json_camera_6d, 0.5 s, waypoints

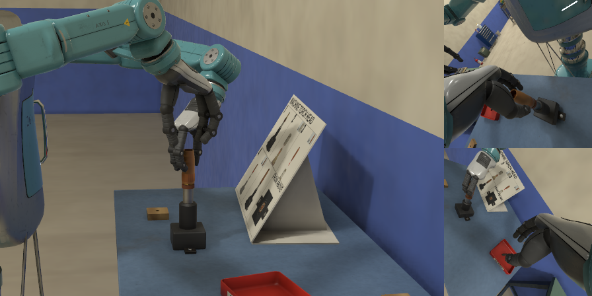R -57 -20 1240, -1 98 21, 81 -12 57, 40, tips 15 19 124, 24 74 125, 6 74 125. L -71 29 1544, -2 97 23, 50 -19 85, 38, tips 15 -20 124, 24 -73 125, 6 -73 125. Base. Camera 545, 2 -98 -22
{"right": {"position": [-0.057, -0.020, 1.240], "rotation": [-0.586, -0.179, 0.791, 0.810, -0.117, 0.574], "gripper": 0.040, "thumb": [0.015, 0.019, 0.124], "index": [0.024, 0.074, 0.125], "middle": [0.006, 0.074, 0.125]}, "left": {"position": [-0.071, 0.029, 1.544], "rotation": [-0.868, -0.127, 0.480, 0.496, -0.190, 0.847], "gripper": 0.038, "thumb": [0.015, -0.020, 0.124], "index": [0.024, -0.073, 0.125], "middle": [0.006, -0.073, 0.125]}, "base": [0.000, 0.000, 0.000]}

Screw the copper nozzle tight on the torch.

{"right": {"position": [-0.057, -0.020, 1.240], "rotation": [-0.585, -0.178, 0.791, 0.811, -0.117, 0.574], "gripper": 0.040, "thumb": [0.015, 0.019, 0.124], "index": [0.024, 0.074, 0.125], "middle": [0.006, 0.074, 0.125]}, "left": {"position": [-0.070, 0.029, 1.544], "rotation": [-0.930, 0.072, -0.360, -0.367, -0.211, 0.906], "gripper": 0.039, "thumb": [0.015, -0.020, 0.124], "index": [0.024, -0.073, 0.125], "middle": [0.007, -0.074, 0.125]}, "base": [0.000, 0.000, 0.000]}
